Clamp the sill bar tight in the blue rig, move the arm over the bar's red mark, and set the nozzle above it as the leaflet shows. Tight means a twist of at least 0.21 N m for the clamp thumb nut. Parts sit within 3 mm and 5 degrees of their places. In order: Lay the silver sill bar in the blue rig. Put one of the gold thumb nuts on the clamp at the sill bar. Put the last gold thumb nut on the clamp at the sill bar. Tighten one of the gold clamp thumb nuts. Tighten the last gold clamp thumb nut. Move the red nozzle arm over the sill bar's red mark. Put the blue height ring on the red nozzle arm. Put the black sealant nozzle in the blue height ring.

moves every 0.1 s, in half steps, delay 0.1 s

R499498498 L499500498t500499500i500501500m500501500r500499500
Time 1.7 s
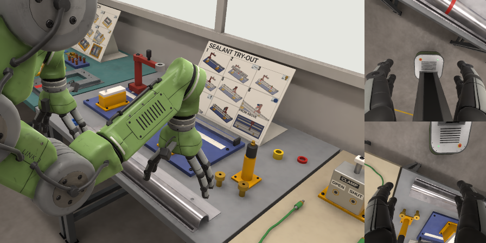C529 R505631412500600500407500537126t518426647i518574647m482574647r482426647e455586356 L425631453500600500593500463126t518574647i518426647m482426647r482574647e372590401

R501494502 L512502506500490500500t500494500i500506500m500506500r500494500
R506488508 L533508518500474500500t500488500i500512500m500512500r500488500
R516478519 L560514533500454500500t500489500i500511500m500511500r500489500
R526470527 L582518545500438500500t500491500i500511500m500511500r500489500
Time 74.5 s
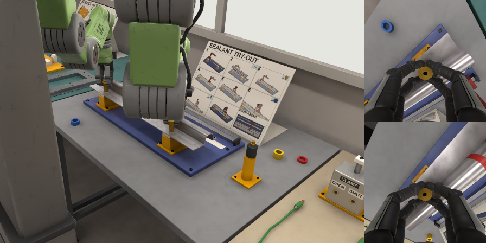C529 R499642503500600500520500598000t520494644i518507645m482508646r482492645e495573426 L431642576499600499513501599001t520508644i518491645m482491645r482509645e430585499

R500496496501570502500i500486494m500483492r500514494 L503494496502570499500i500518491
R500496496500570500500t498507497i500487494m500484492r500513494e499496503 L503494496500568500500
R500496496500566500500i500488494m500484493r500512495 L503494496500566500500
R498496496500552500500i500489495m500485493r500511495 L503494496500550500500
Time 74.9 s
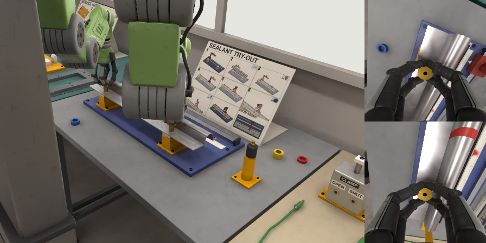C529 R499642503500600500564500577000t520493645i518507645m482508646r482493645e495573426 L431642576499600500558501581001t520507644i518490645m482492645r482510645e430584498

R500498496500490500500t499507497m500486494r500510495 L500496496500490500500
hold
Rt499507497
Li500517492
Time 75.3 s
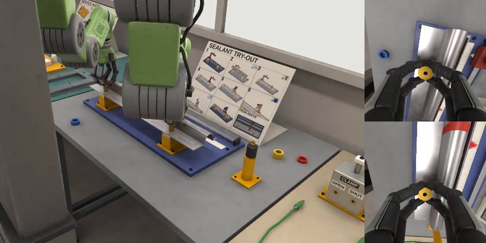C529 R499642503500600500564500577000t520494645i518508645m482507646r482492645e495572426 L431642575499600500560501580001t520508645i518490645m482492644r482509645e430584498

L501496497
Rt498505498i500490496m500490495r500510496 L501496497500500500500
Rt498504499i500492497m500491496r500508497 L501494497500512500500
Rt498503499i500493497m500492497r500507497 L501492497500526500500
Ri500494498m500494497r500506498 L501494497500534500500
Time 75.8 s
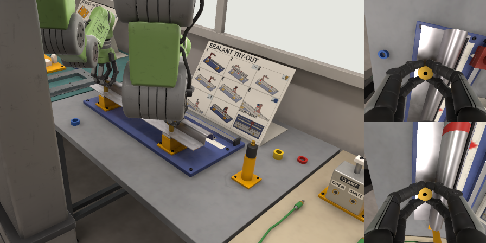C529 R499641503500600500564500577000t520493645i518508645m482507646r482492645e495572426 L431642575499600499564501577001t520507644i518490645m482493644r482509645e430584498

Rt498500500i500497499m500497499r500502499 L501494497502540499500
L501494497502542499500
Ri500498499m500498499r500502500 L502494499500542500500
Rt499500500r500501500 L502492499500544500500t497492496i500521491m500512494r500483492
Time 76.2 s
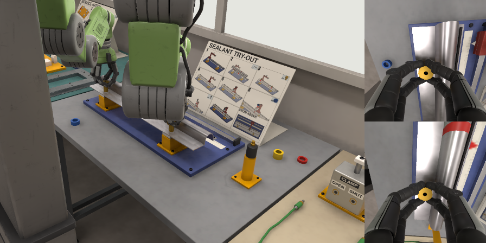C529 R499641503500600500564500577000t520493645i518509646m482508646r482491645e495572426 L431642575499600500580501559000t521505644i518489645m482496643r482508644e430584498

Ri500499500m500498499 L502492499500542500500
Rt499499500m500499499 L502492499502532499500
L502492499502522499500t497496498i500518492m500508496r500485494
L502492499502516499500t497498499i500516493m500505497r500487495
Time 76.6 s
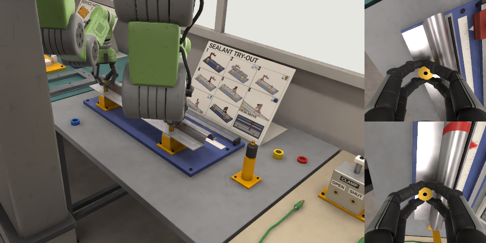C529 R499641503500600500564500577000t520493645i518509646m482508646r482491646e495572426 L431642575499600500594501534000t521502643i518490646m482499643r482508644e430583498

Rt498500500i500497499m500497499r500502499 L502492499500516500500t497499500i500514495m500503499r500489497
Rt498501500i500495498m500495498r500503499 L504492498500516500500t497501501i500512496m500501500r500492498
Rt498502500r500504499 L504492498502516499500t497502501i500509497m500498500r500494498
Rm500495498 L500498496500498500500t497504502i500508498m500496501r500496499
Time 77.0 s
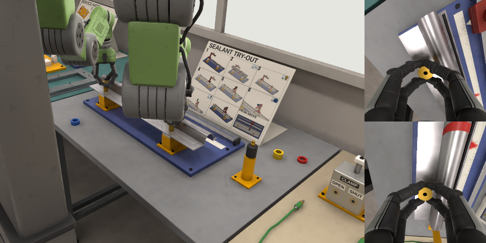C529 R499641503500600500564500577000t520493645i518509646m482508646r482491646e495572426 L431642575499600500597501525000t521501643i518489647m482499644r482508646e430583498

Li500508497
Ri500495498r500504498 Lt497504501
L501498497i500508497m500499500r500495498
hold
R501498497t499501500i500496499m500496499r500503499 Li500506498m500497501r500496499
R501498497500506500500t499500500i500497500m500497499r500501500 Lt497504502r500497500
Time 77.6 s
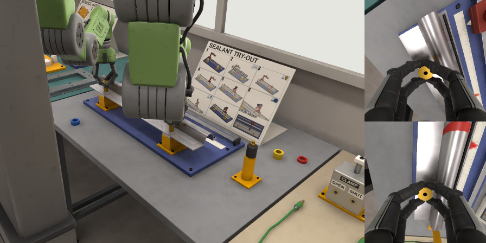C529 R499641503500600500564500577000t520493646i518509646m482508646r482492645e495572426 L431642575499600499596501528000t521503644i518489647m482498644r482509646e430583498

R501496497500514500500t498499500i500498500m500498499 Lt497505502i500505499m500496502r500498500
R501496497500518500500m500499499r500501500 Li500504499m500495502
R501496497500520500500i500499500 Lr500499500
R501496497500522500500t499500500r500499500 Lt497506502i500504499m500495502
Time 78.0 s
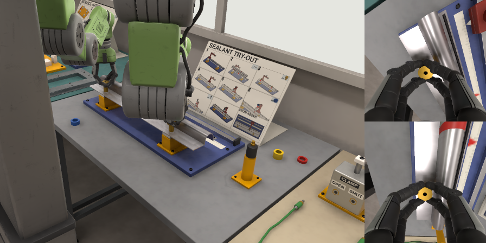C529 R499641503500600499571501570000t519491646i518508646m482509647r482492646e495572426 L431642575499600499596501528000t521503644i518489647m482497644r482509646e430582498

R501496497502524499500i500501500m500498499 Li500503499m500494502
R501496497502520499500
R501498497500494500500 L501498497500500500500
Lr500499500
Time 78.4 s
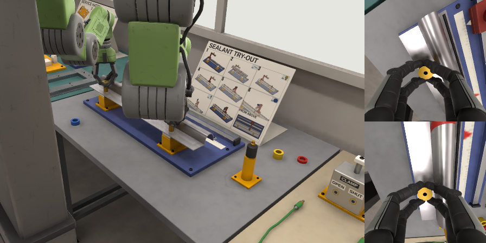C529 R499641503500600500579500561001t519490646i518507646m482510647r482492646e495572426 L431642575499600499596501528000t521503644i518488647m482497644r482509646e430582498

Rm500498500
hold
hold
R501496497t499500500m500499499 L500494496t498506502m500494502r500499500
R499492498t499496501i500505501m500503500r500495501 L500490496t498510502i500499499m500490502r500504500
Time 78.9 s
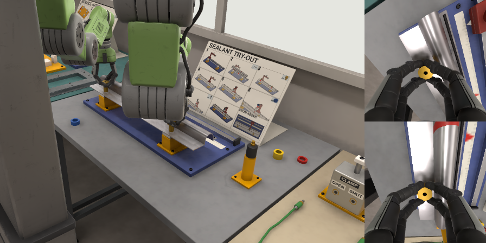C529 R499641503500600499575501566001t519491646i518508646m482510647r482491646e495571426 L430642575499600499596501528000t521504644i518489647m482497644r482509646e430582499

R499490498t499491500i500511501m500509500r500490501 L500488496t498515503i500493500m500484503r500509501
R501482497t499488500i500514501m500512500r500487501 L500482496502498499500t498517503i500490500m500481503r500512501
R501462497t499489500i500515501m500511500r500486501 L498462496501484502500t498514502i500491500m500482502r500510500
R499448494t499494500i500508500m500506500r500490500 L498446496500466500500t498506500m500489500
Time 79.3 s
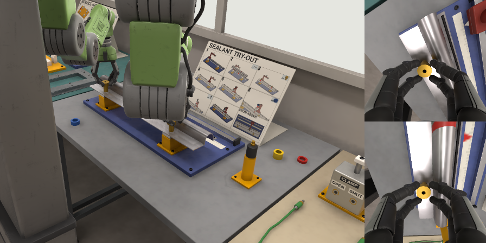C529 R500638503500600500576500565025t518479647i518520647m482520647r482480647e495570426 L431638575499600499595501533025t519521647i518480647m482481647r482520647e430582498

R510454489t500499500i500503500m500502500r500497500 L499444498500448500500t499502500i500498500m500496500
R526470481 L501446497500432500500m500500501r500501500
R544486472i500499500r500502500 L504440498498414501500m500501500
R556492464 L506432499498400501500t500499500
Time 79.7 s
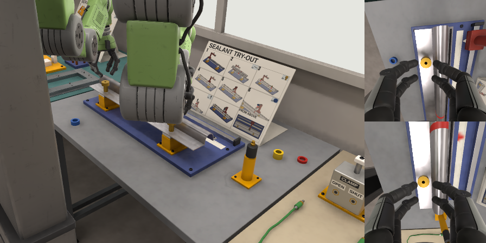C529 R505631500500600500576500565029t518477647i518523647m482522647r482477647e497568423 L431626575500600499569501572029t518523647i518478647m482477647r482522647e430579500

R563494461 L512428501500394500500
R562494459 L516428506500392500500e506464522
R562492459 L523430511500392500500e509448524
R561490460 L529436515497394499500e511438523
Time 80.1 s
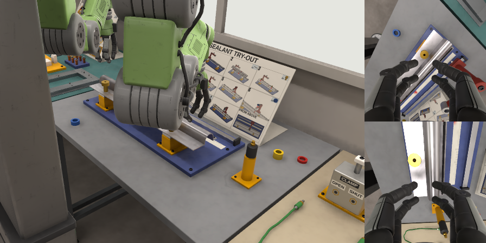C529 R518630492499600500576501565028t518478647i518522647m482522647r482478647e501569417 L434612577500600500498500600028t518522647i518478647m482478647r482522647e431571503

R561490460 L541448520499394498500e516442528
R561490460 L550460529500392500500e521456534
R561492462 L554470534500392500500e524470537
R563494465 L558476537500392500500
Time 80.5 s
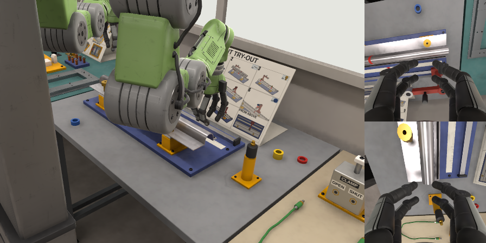C529 R531628485499600500576501565028t518478647i518522647m482522647r482478647e504569412 L444603583501600499429501571028t518522647i518478647m482478647r482522647e435562510

R563498465 L557484535500392500500
R561500462 L555490536502392499500e528494540
R559498461 L557500535502392499500
R558494459 L559506536502392499500
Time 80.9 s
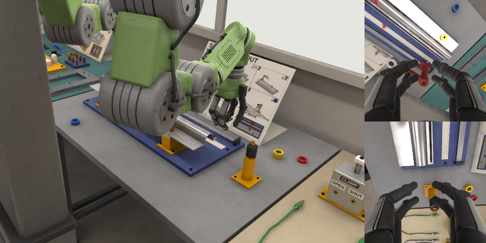C529 R542628479499600500576501565028t518478647i518522647m482522647r482478647e506570411 L455602591501600499401501511028t518522647i518478647m482478647r482522647e439560517

R561494460 L558512534502392499500
R561498462 L556514533503398501500
R556500464 L550514529503428501500
R544502468 L541510525504460498500
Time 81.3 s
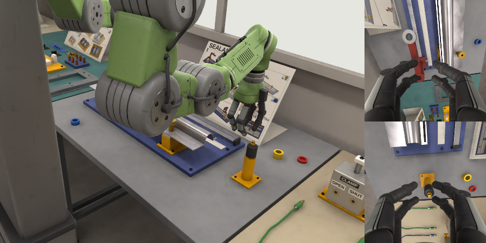C529 R556627470499600500576501565028t518478647i518522647m482522647r482478647e511570408 L468605600499600499422499438028t518522647i518478647m482478647r482522647e448560527

R531506476 L530512517
R517508485 L518510509504496498500
R507506492 L508506503
hold
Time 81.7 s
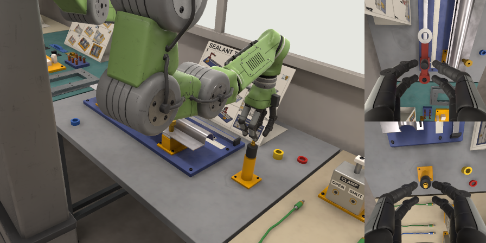C529 R561629467499600500576501565028t518478647i518522647m482522647r482478647e512571407 L473607603500600501426501432028t518522647i518478647m482478647r482522647e450558529

hold
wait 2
L498498496
hold
hold
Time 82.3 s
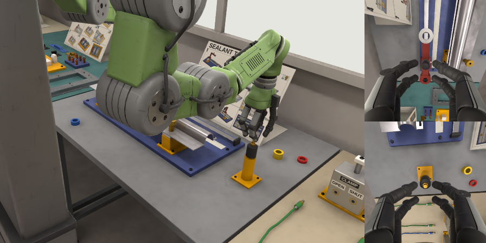C529 R561629467500600500576501565028t518478647i518522647m482522647r482478647e512571408 L473607603501600501426501432028t518522647i518478647m482478647r482522647e450559529

L498496496
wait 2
L500524496t500503500i500498500m500498500r500502500
L501550497t500506500i500494500m500494500r500506500
L498570496500498500500
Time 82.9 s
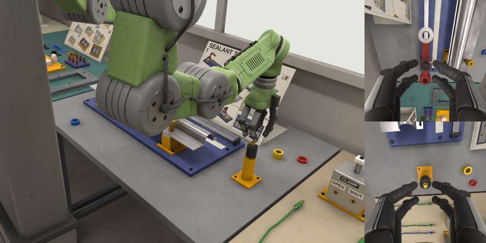C529 R561629467500600500576501565028t518478647i518522647m482522647r482478647e512571408 L472611603500600501426501432031t518523647i518477647m482477647r482523647e450559529

L498572496
L497562495
L498540496
L498518496
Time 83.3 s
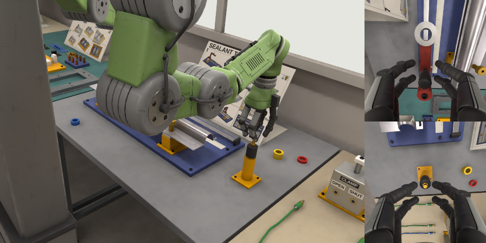C529 R561629467500600500576501565028t518478647i518522647m482522647r482478647e512571408 L472625603500600501427501432040t518528647i518472647m482472647r482528647e450563528

hold
hold
hold
Lt500497500i500503500m500503500r500497500
L500498496t500491500i500509500m500508500r500491500
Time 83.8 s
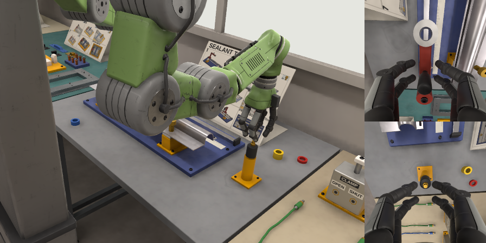C529 R561629467500600500576501565028t518478647i518522647m482522647r482478647e512571408 L472626603500600501427501432040t518528647i518472647m482472647r482528647e449564528

Lt500487500i500513500m500512500r500488500
L500498496t500488500i500513500m500512500r500488500
L501498497t500494500i500506500m500505500r500495500
Lt500497499i500503499
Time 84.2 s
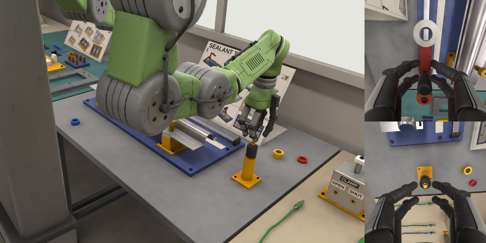C529 R561629467500600500576501565028t518478647i518522647m482522647r482478647e512571408 L472626603500600501427501432019t518517647i518482647m482482647r482518647e450564528

Lt500486494i500518492m500517493r500483493
Lt500476488i500532483m500530484r500469484
Lt500473486i500536480m500534481r500466481
Lt500474487i500535481
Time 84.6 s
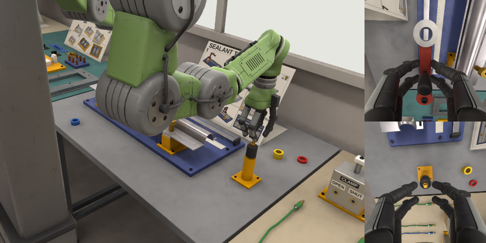C529 R561629467500600500576501565028t518478647i518522647m482522647r482478647e512571408 L472627603500600501427501432015t518515647i518484647m482484646r482516646e450564528

L502496495t500474486i500536480m500534481r500466481
L511496486
L523494474
L539494457
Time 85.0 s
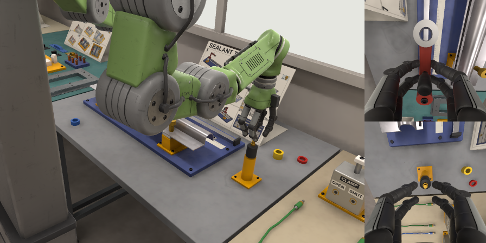C529 R561629468500600499576501565028t518478647i518522647m482522647r482478647e512571408 L474627601500600501427501432015t518515647i518484647m482484646r482515646e450566526

L554496441t500473486i500537479m500535480r500465480
L566494424
L572494414
L576496413
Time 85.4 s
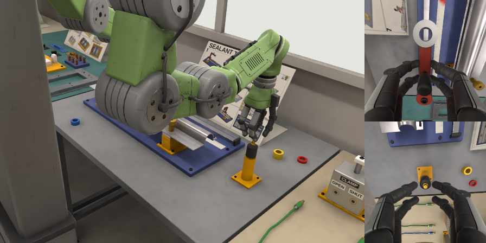C529 R561629468500600499576501565028t518478647i518522647m482522647r482478647e512571408 L486627589500600502427501432015t518515647i518484647m482484646r482515646e454574517

L577496412
L578498409
L580498408
L582502412
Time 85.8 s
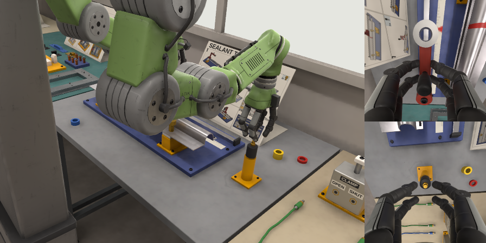C529 R561629467500600499576501565028t518478647i518522647m482522647r482478647e512571407 L499627574500600502427501432015t518515647i518484647m482484646r482515646e458578509

R500500496 L579504415
L579504415
L576502419
L568500425
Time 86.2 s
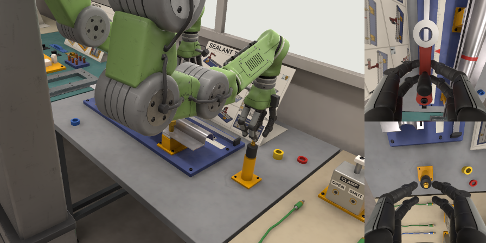C529 R561629467500600500576500565028t518478647i518522647m482522647r482478647e512571408 L516627556500600502427501432015t518515647i518484646m482484646r482515646e466581499

L558498432
L546498447
L532498460
L521498474
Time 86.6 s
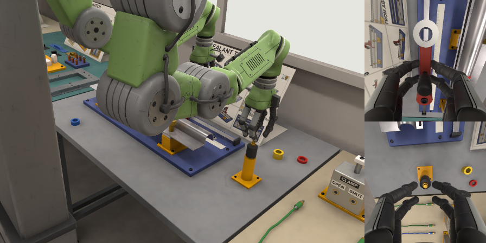C529 R561629467500600499576501565028t518478647i518522647m482522647r482478647e512571408 L525627546500600501427501432015t518515647i518484647m482484646r482515646e469582495

L514498482
L508498489
hold
hold
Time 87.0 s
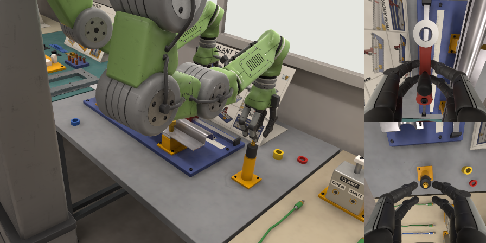C529 R561629467500600500576501565028t518478647i518522647m482522647r482478647e512571408 L528627544500600501427501432015t518515647i518484647m482484646r482515646e470582494

L500496500497500499500
L498496501
L496496502
L498496501500500500500
hold
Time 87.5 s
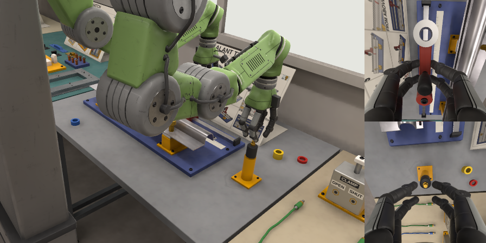C529 R561629467500600500576501565028t518478647i518522647m482522647r482478647e512571408 L528627544500600500427500432015t518515647i518484647m482484646r482515646e470581495

hold
L495496504
L494496505
hold
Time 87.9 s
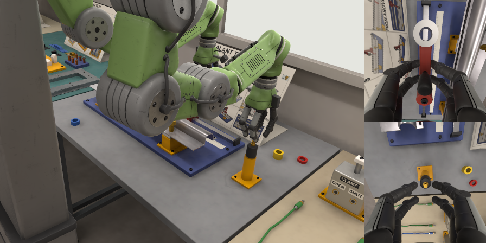C529 R561629467500600500576501565028t518478647i518522647m482522647r482478647e512571407 L527627544500600500427500432015t518515647i518484647m482484646r482515646e470581495

hold
hold
L494496501500506500500
L488496497500514500500
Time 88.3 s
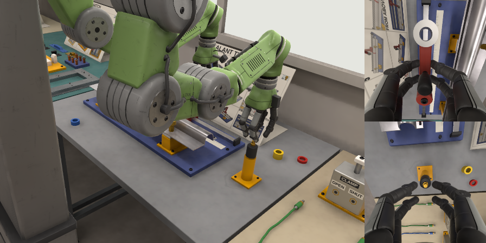C529 R561629467500600500576501565028t518478647i518522647m482522647r482478647e512571407 L527627544500600500426500433015t518515647i518483647m482484646r482515646e470581495

L483496493500524500500
L478498491500532500500
L472498489500542500500t500475486i500536479m500534481r500466480
L468498489500546500500
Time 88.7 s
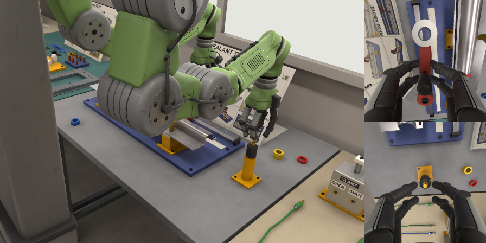C529 R561629467499600500576501565028t518478647i518522647m482522647r482478647e512571407 L524627542500600500413500450015t519515647i518483647m482484646r482515646e467583493

L467498491500548500500
L468498493498548501500
L467498496498550501500t500474486i500538478m500535480r500465480
L468500498500550500500
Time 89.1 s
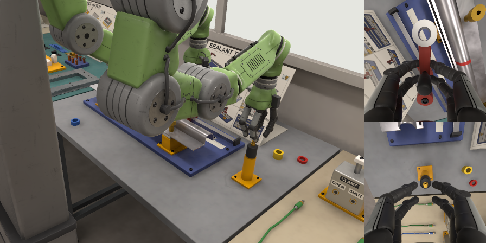C529 R561629467499600500576501565028t518478647i518522647m482522647r482478647e512571408 L519627541500600499403500477015t519514646i518483647m482484646r482515646e464585491

L467500500501550502500
L468498502501548502500
L469498504500548500500
L470498508500550500500
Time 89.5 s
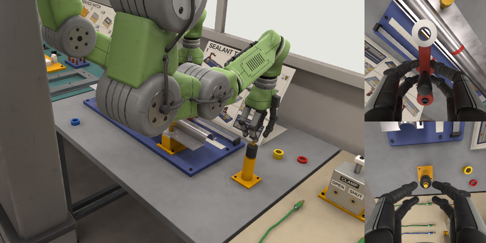C529 R561629467500600500576501565028t518478647i518522647m482522647r482478647e512571408 L512627540500600500401501515015t519514646i518483647m482484646r482515646e458585488

L471496509501550502500
L473496513501550502500
L474496515500550500500
L475496517500550500500
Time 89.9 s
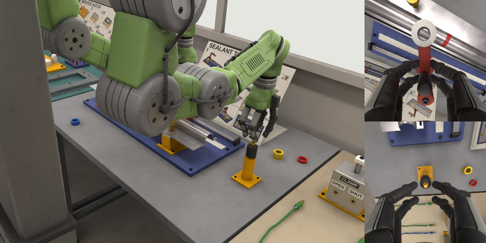C529 R561629467500600500576501565028t518478647i518522647m482522647r482478647e512571408 L507627541500600499410500544015t519514646i518483647m482485646r482516646e456585488

L479496517500544500500
L485496516501538502500
L491496513501530502500
L494494512500524500500
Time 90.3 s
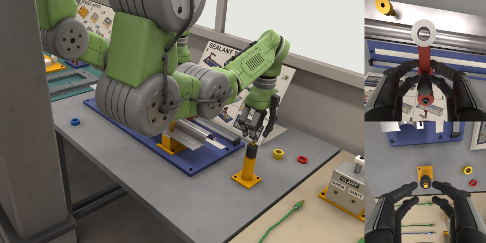C529 R561629467500600500576501565028t518478647i518522647m482522647r482478647e512571408 L502627544499600499427500568015t519514646i518483647m482485646r482516646e454584488

L497494508502516499500
L501494506502510499500
hold
L504494503500504500500
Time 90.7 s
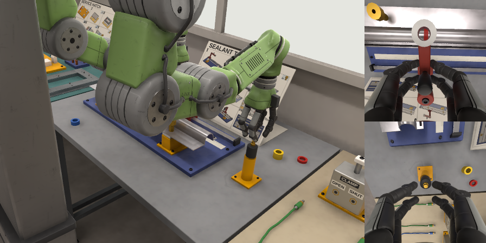C529 R561629467500600500576501565028t518478647i518522647m482522647r482478647e512571408 L501627545499600499432500573015t519514646i518483647m482485646r482516646e453583489

hold
hold
L503494505502508499500
L502494508502512499500m500534481r500464479
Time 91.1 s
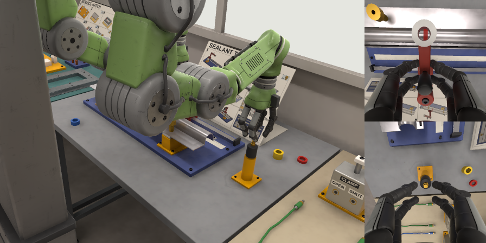C529 R561629467500600500576501565028t518478647i518522647m482522647r482478647e512571408 L501627546499600499433500574015t519514646i518483647m482485646r482516646e453583489

hold
L504494505
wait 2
L504494500
L505494496
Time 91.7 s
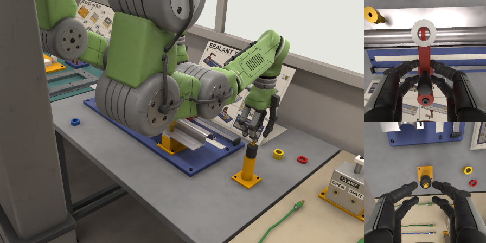C529 R561629467500600500576501565028t518478647i518522647m482522647r482478647e512571408 L500627546499600499435500576015t519514646i518483647m482485646r482516646e453583489

L504496494
L504496494
L504496494500504500500
hold
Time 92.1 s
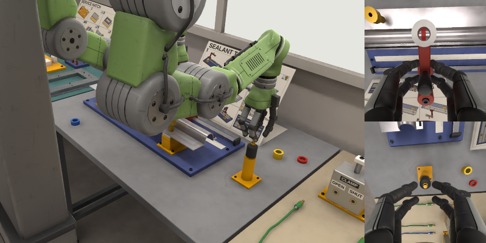C529 R561629467500600499576501565028t518478647i518522647m482522647r482478647e512571408 L500627546499600500435500576015t519514646i518483647m482485646r482516646e453583488

L505496496
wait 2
L504496494
hold
Lt499474486i501538477m501533482r501464479
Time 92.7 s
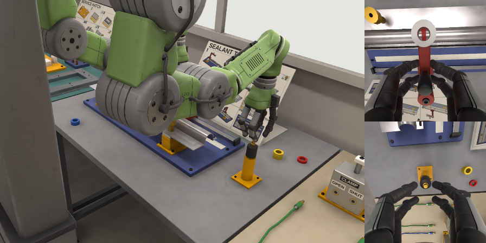C529 R561629467500600500576501565028t518478647i518522647m482522647r482478647e512571408 L501627545499600500436500577015t519514646i518483647m482485646r482516646e453583488

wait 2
Lt500486494i500521491m500518493r500480492
L502494495t501500500i500501500m500501500r500499500
L502492495t500501500i500499500m500499500r500501500
L502486495t500501500i500499500m500499500
